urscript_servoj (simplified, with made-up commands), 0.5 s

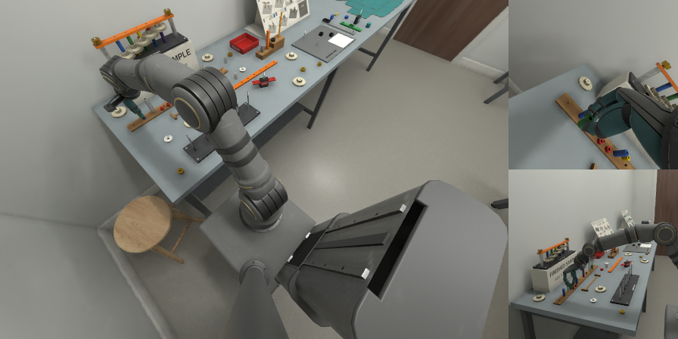R joints 4 28 14 81 -15 35 13, 618 72 86, 1 0 -100, 100 6 1, 6, tips 12 31 104, 20 50 106, 6 48 105. Torso joints 420. Base. Camera -17 114 551, 31 -32 -90, -72 -69 0
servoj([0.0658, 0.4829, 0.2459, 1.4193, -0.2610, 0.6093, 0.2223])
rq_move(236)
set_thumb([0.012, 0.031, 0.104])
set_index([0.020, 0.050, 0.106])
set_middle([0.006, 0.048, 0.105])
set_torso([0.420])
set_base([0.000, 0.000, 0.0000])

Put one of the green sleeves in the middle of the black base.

servoj([0.5171, 0.0504, 0.3859, 1.8843, 0.2729, 0.6023, -0.4739])
rq_move(255)
set_thumb([0.014, 0.042, 0.100])
set_index([0.019, 0.042, 0.103])
set_middle([0.005, 0.045, 0.103])
set_base([0.000, 0.000, -0.0005])
